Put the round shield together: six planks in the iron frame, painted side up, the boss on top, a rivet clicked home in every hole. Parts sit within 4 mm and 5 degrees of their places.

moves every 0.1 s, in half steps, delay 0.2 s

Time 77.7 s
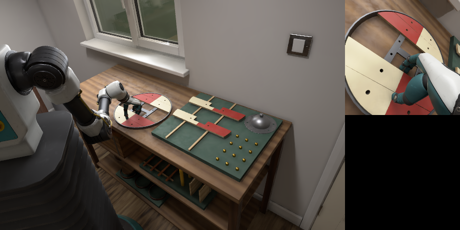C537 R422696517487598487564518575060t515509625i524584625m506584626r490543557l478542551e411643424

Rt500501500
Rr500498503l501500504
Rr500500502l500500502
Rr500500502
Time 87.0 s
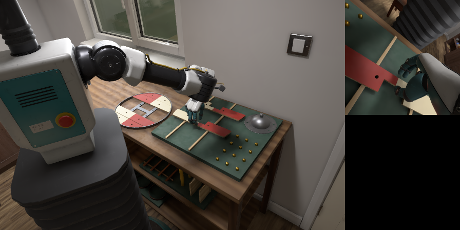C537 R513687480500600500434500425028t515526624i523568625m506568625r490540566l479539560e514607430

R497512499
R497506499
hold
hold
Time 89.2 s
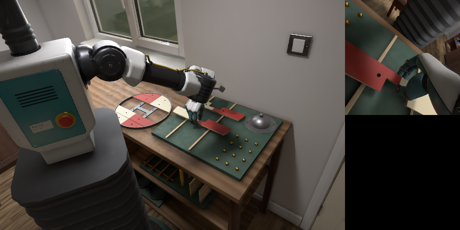C537 R513687480500600500434500425019t515529624i523563625m506563625r490541558l479540553e513607430

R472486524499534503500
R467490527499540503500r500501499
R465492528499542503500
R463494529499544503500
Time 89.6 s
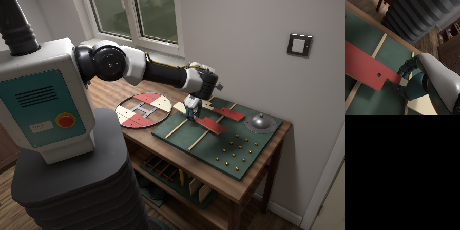C537 R510683483499600499423499436019t515529624i524563625m506563625r490542557l478541551e515604430

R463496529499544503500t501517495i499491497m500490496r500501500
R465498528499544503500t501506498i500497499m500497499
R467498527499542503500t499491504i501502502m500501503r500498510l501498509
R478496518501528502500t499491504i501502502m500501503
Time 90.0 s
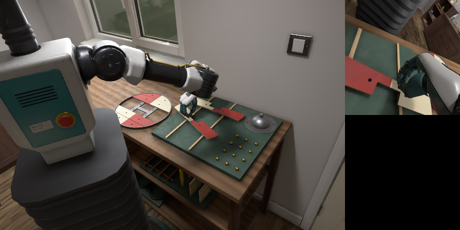C537 R503683489497600499408497461000t516544620i523556623m506555622r490543556l478541551e515604431

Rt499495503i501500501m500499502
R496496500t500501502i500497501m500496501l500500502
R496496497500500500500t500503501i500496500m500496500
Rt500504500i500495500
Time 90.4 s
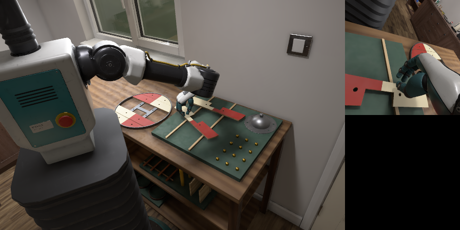C537 R499683493496600499402496480004t515537624i524557625m506555625r490540566l479539559e516603430

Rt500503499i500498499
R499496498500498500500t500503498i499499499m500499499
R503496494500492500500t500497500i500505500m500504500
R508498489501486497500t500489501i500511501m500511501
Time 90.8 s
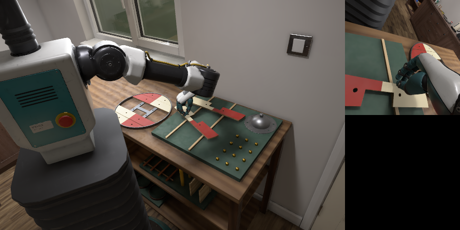C537 R499683493496600499402496480000t515541624i524552625m506551625r490541566l479539560e516602430

R514498484501478497500t500485501i500514501m500516501
R519500481500472496500
R523500479502470495500
R523502479503472496500
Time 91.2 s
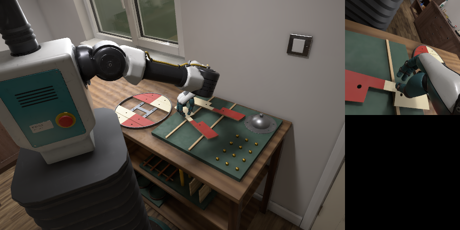C537 R500683491497600499404497472016t515532625i524563626m506562626r490541566l479539560e516603430

R517502482501476497500
R513502486501482497500
hold
R500498496
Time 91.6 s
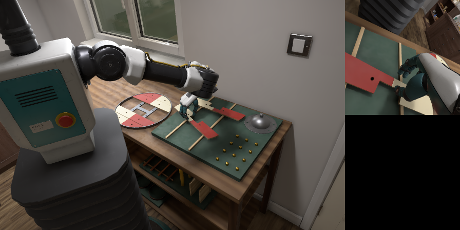C537 R505684487499600500411499455027t515526624i523568626m506568626r490541566l479539560e515604430

hold
hold
R498506501
R498516501500498500500
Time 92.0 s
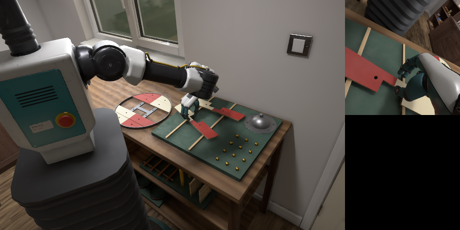C537 R506684486500600500413500451027t515526624i523568626m506568626r490541566l479539560e515604430

R497524499
R497524499
R497520499499500498500
R497514499
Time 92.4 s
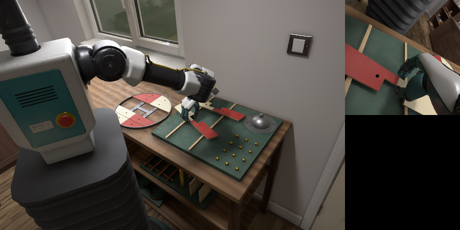C537 R506688487500600500413500450027t515526624i523568626m506568626r490541566l479539560e513608431

hold
hold
hold
Rt500506500i500494500m500494500
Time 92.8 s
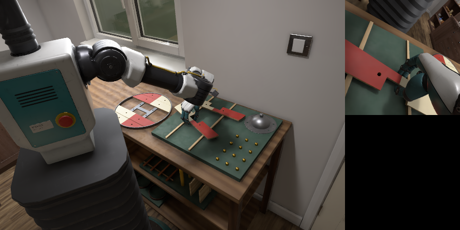C537 R506691487500600500413500450027t515526624i523568626m506568626r490541566l479539560e510611432

hold
Rt500506500i500494500m500494500
Rt500504499i500497499m500498499
Rt501511497i499495498m500495497r500500498l500500498
Rt501517494i499492497m500492496r500500497
Rt501518494i499491497r500500497l501500497
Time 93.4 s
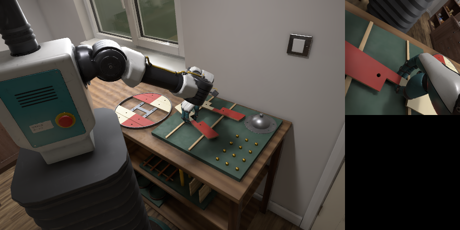C537 R506691487500600500413500450020t515528625i524564626m506564626r490541566l479539560e510611432

Rt501518494i499490497m500491496r500500497
Rr500500497l501501498
Rr500500497l501500498
Rt502518495r500500497l500500498
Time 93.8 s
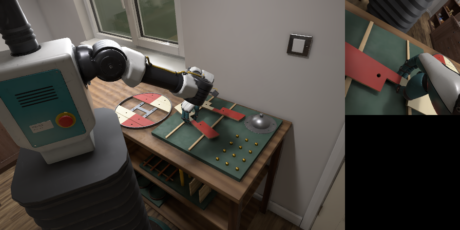C537 R506691487500600500413500450019t515530624i524563625m507564625r490540562l479539557e510611432

hold
R497490499m499491497r500501497l500500498
R497482499
R499472498
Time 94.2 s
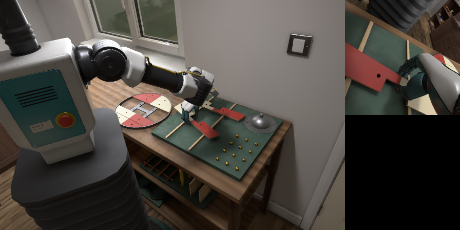C537 R506691487500600500413500450019t515529624i524563625m507563625r490540559l479540554e510611432

R497468499500502500500r500501499l500501499
R493468504501508502500
R488474507499514503500
R481480515499522503500t503519494r499501499l500501499
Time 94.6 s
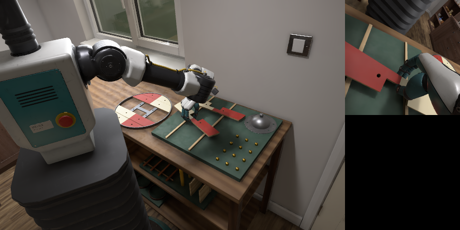C537 R506687487500600500413500450019t515529625i524563625m506563626r490541557l479540552e513608431

R475484518498530501500
R469488523499538503500
R467490527499542503500
R465494528501542502500
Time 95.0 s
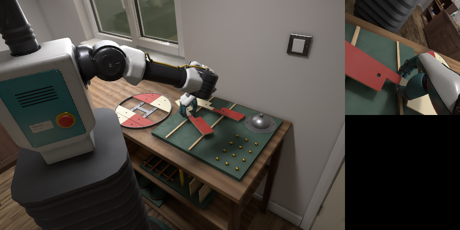C537 R504684489499600499408499460019t516529625i524563625m506563626r490542556l478541551e515604430

R465494528501542502500
R465496528502542504500
R465496528500544504500
R465496528500544504500
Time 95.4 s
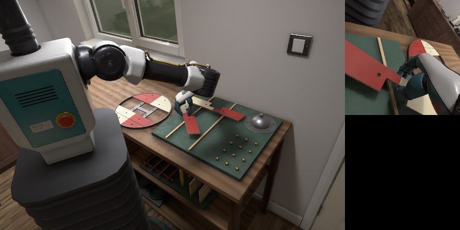C537 R497683495497600499401497489019t516529625i524563625m506563626r490543556l478541551e517602429

R465496528502544504500
R465496528502542504500
R465496528501542502500
R465496528501544502500
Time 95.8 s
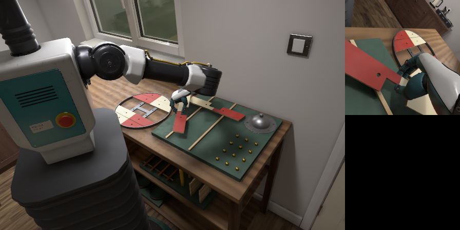C537 R491683500495600500401495515019t516529625i524563625m506563626r490543556l478541551e518600427

R465498528504544503500
R465498528504542503500
R464498526502542504500
R464496526501542502500
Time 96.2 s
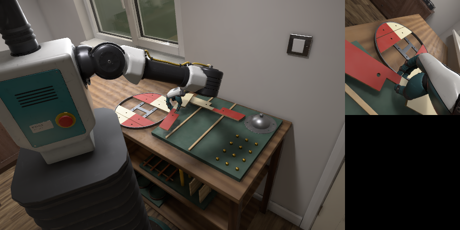C537 R484683506494600503411493546019t516529625i524563625m506563626r490543556l478541551e519601425

R464496526503544501500
R463496529503544501500
R463496529504544503500
R463496529504544503500
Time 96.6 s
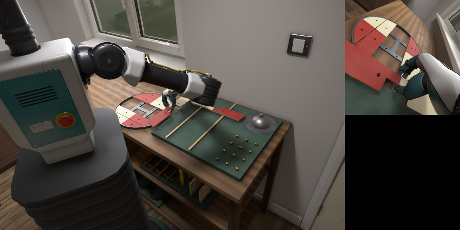C537 R477683511493600506428491569019t516529625i524563625m506563626r490543556l478541551e516608421

R465498528503542501500
R463498529503544501500
R463498529504544500500
R462498527504544500500
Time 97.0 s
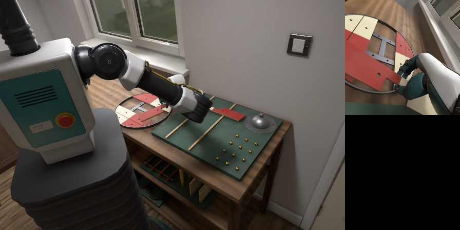C537 R471683517494599510450489586019t516529625i524563625m506563626r490543556l478541551e506621416

R464498526504542498500
R465498528502542499500
R465498528504544498500
R463498529504544500500
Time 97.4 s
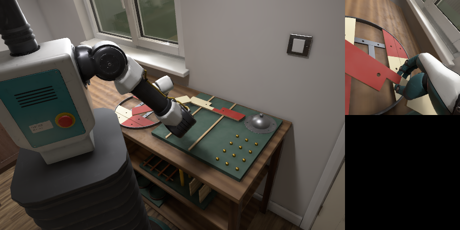C537 R464683522496599513477486596019t516529625i524563625m506563626r490543556l478541551e490634415

R463498529504544500500
R463498529504542498500
R465498528502542499500
R465498528502542499500
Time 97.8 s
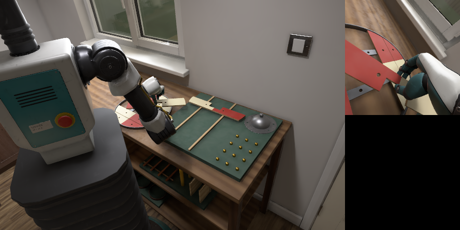C537 R458683528500599516506484599019t516529625i524563625m506563626r490543556l478541551e472642418

R465498528504544498500
R463502529503544496500
R465508528503542496500
R467514527503538496500
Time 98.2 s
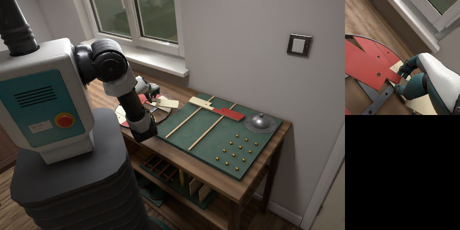C537 R451683534505598517534483593019t516529625i524563625m506563626r490543556l478541551e455644424

R469520523504536498500
R475524518502528499500
R482526512502520499500
R489518506502512499500
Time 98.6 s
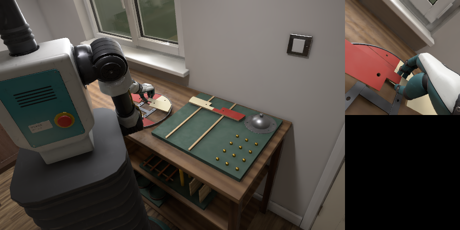C537 R445686539511598516556481580019t516529625i524563625m506563626r490543556l478541551e441642432

hold
hold
hold
hold
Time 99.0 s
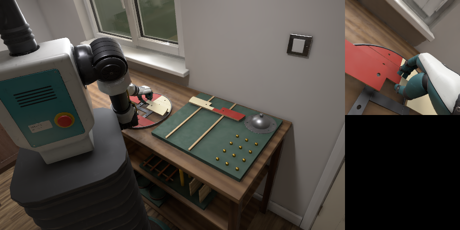C537 R443690541513598516564480574019t516529625i524563625m506563626r490543556l478541551e437639437

hold
hold
R501496497
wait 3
R496506493500498500500
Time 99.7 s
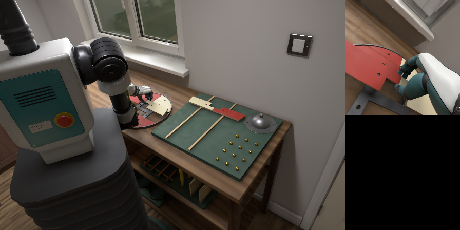C537 R443690541513598516564480574019t516529625i524563625m506563626r490543556l478541551e437640436

R494514489500496500500t501519494m500492497
R494518489
R499516494
R500512500
R503510501
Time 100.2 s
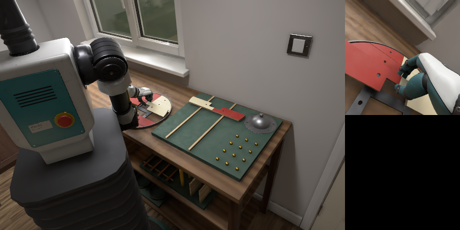C537 R443693540513598516563480575019t516529625i524563625m507563626r490543556l478541551e437640435

hold
hold
R499498498
hold
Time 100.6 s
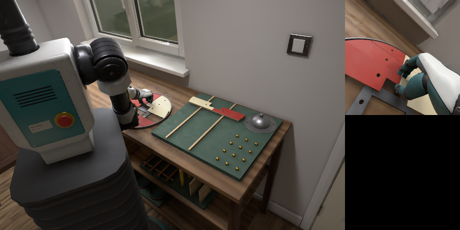C537 R443695540513598516563480575018t516529625i524563625m507563626r490543556l478541551e438640436

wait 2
Rt501515496i499494498m499494498
R499498498500502500500t500505499i500498500m500498500
Rt500499500i500501500m500501500
Rt500497500i500503500m500503500
Rt500496500i500505500m500505500
Ri500504500
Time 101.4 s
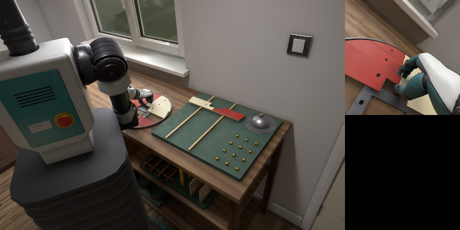C537 R443695540513598516563479575020t516528625i524564626m507563626r490543556l478541551e437640436

Rm500504500
hold
hold
Rr500500503l500500503
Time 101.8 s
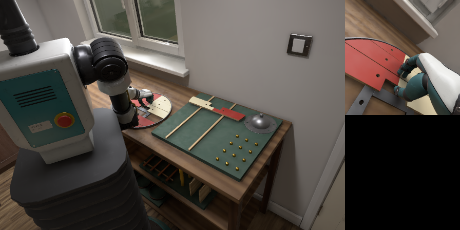C537 R443696540513598516563480575029t515524625i524568626m507568625r490543556l478541551e437640436

Rt500501500r500499504l500499503
Rr500498507l501498506
Rm499499500r500499504
Rr500501503l500500503
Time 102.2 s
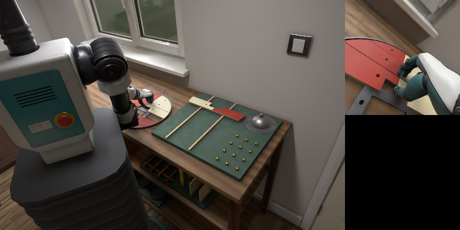C537 R443696540513598516563480575029t515524625i524568626m507569625r490542559l478541554e437640436

R499484498r500500502l500500502
R499462498i499500500r500500502
R508450494
R524454490498500501500r500499501l501500501
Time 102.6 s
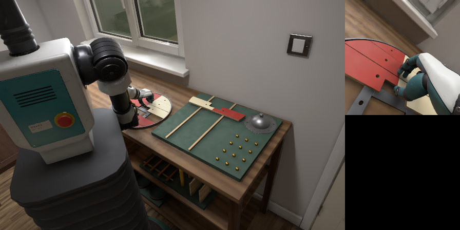C537 R443694540513598516563480575028t516525625i524568626m506568625r490541564l478540559e438640436

R549466481496500502500
R573472475496500502500r500499501
R591480467495500503500
R605486462496500505500
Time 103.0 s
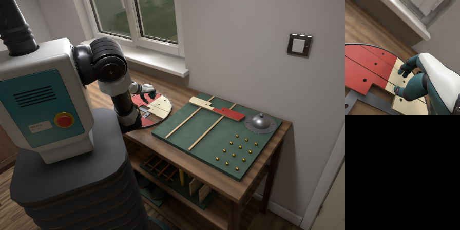C537 R449687538512598515563481575028t516525625i523569626m506568625r490540565l479539560e441641434

R612490459494500506500
R613494458
R614494459495500503500
R614496459493502504500
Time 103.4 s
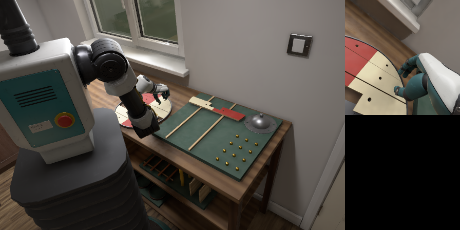C537 R470685531509599511564486576028t516525625i523569626m506568625r490540566l479539560e459643428

R614494459493502504500
R613496460494502506500
R614496459496500505500
R613496460496500505500
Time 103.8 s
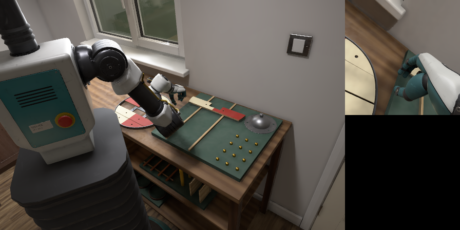C537 R492685523506600507565490576028t516525625i523569626m506568625r490540566l479539560e481637421

R614496459495500503500
R614496459493500504500
R609496462493500504500
R602494466496500505500
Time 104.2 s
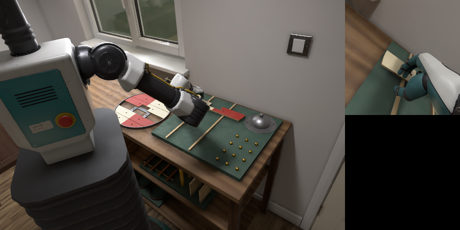C537 R514685515503600504565495576028t516525625i523569626m506568625r490540566l479539560e505623416

R584496471497500504500
R565496477496500502500
R542496485
R519494492
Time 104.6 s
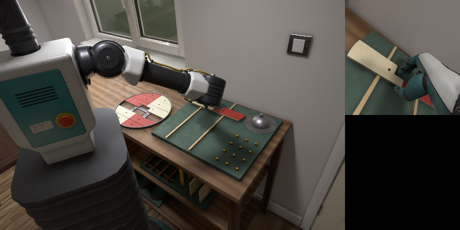C537 R531685510500600501565499576028t516525625i523569626m506568625r490540566l479539560e519604415

hold
hold
hold
hold
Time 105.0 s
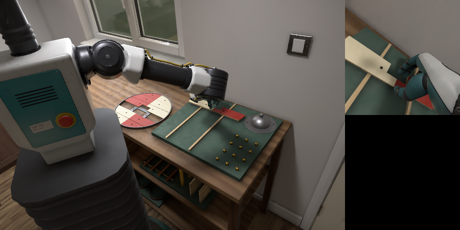C537 R537684508500600500565500576028t516525625i523569626m506568625r490540566l479539560e522598416

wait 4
R496506500500502500500
R496516500
R496524500
R497522499
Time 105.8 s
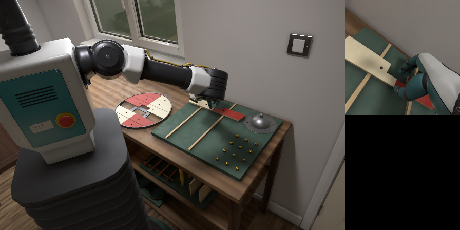C537 R537685508500600500565500576028t516525625i523569626m506568625r490540566l479539560e521599416

R497520499
R497514499
hold
hold
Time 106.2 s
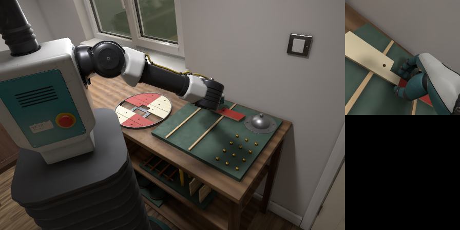C537 R537689508500600500566500575028t516525625i523569626m506568625r490540566l479539560e517607415

R497498499
Rt499506500i500494500m500495500
hold
Rt500506500i500494500m500495500
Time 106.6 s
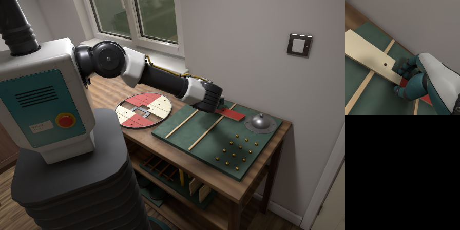C537 R536691508500600500566500575028t516525625i523569626m506568625r490540566l479539560e516609415

Rt500503499i500498499m500499499
Rt501509497i500495498m500497498r500500499l500500499
Rt501516495i499493497m500494497r500500497l500500497
Rt502519494i499491497m500492497
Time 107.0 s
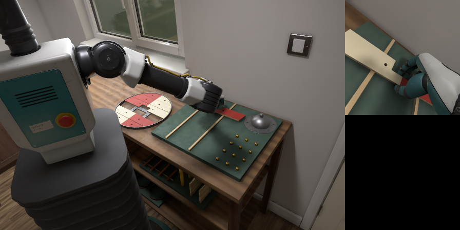C537 R536691508500600500566500575021t515528625i524564626m506564626r490540566l479539560e516609415

Rr500500497l501500497
Rt502517495r500500497
Rl501501498
Rr500500497l500501498
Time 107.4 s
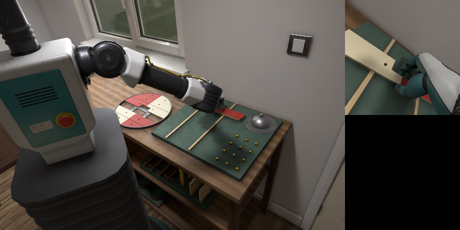C537 R536691508500600500566500575019t515530624i524564625m506564625r490540563l479539557e516609415

hold
Rr500501497l500500498
R498494501
R498488501r500501498l500501498
R498482501
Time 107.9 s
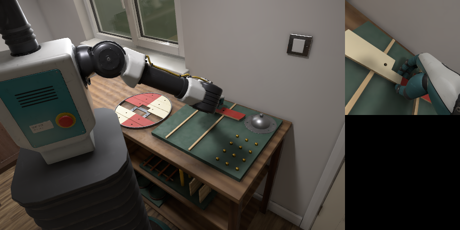C537 R536691508500600500566500575019t515530624i524564625m506564625r490540559l479540553e516609415

R499472498
R496466500r500502499l500501499
R480460501498498501500
R460462506
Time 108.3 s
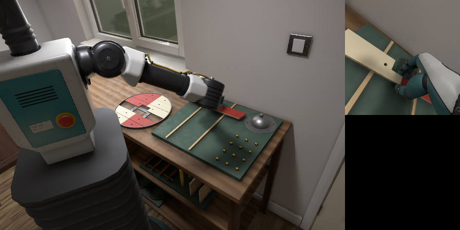C537 R537688508500600500566500575019t515530624i524564625m506564625r490541557l478541552e518606415

R433464511496500502500
R414472514496500502500
R396478517496500505500
R386486520496500505500
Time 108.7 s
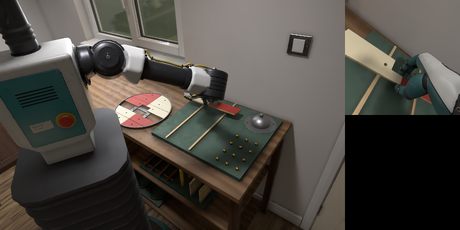C537 R528682509499600499565501576019t515530624i524564625m506564625r490543556l478542551e521599417

R380492521494500506500
R380496521
R380496521496500505500
R380498521496500505500t503517495
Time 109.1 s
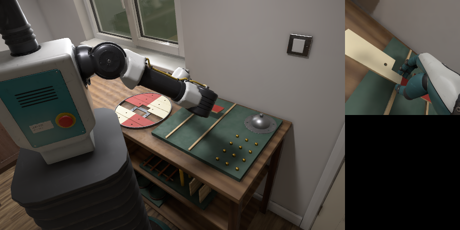C537 R507680513496600496565506576019t515530624i524564625m506564625r490543556l478542551e512614417

R378496522494500506500
R380498521493500504500
R382498520495500503500
R382498520496500505500
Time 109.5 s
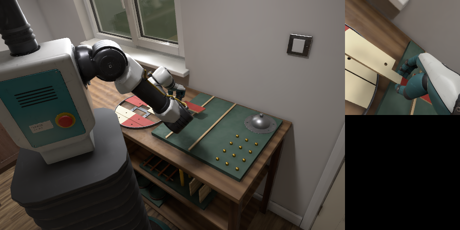C537 R484680517493599492565510575019t516530624i524564625m506564625r490543556l478542551e490633421

R381498518496498505500
R383498519496498505500
R382506520496500505500
R385514518495500503500
